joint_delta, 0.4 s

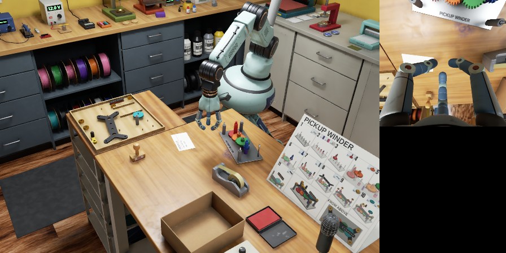R joints 94 46 74 11 61 -33, -58 -616 929, 0 -1 -100, 41 -91 1, 26, tips 0 -21 146, 19 11 146, -18 10 146. Torso joints 233. Base. Camera 481 -1831 1824, -38 74 -56, 89 46 1

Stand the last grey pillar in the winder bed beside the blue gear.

R584506522495472438501t500500500i500500500m500500500
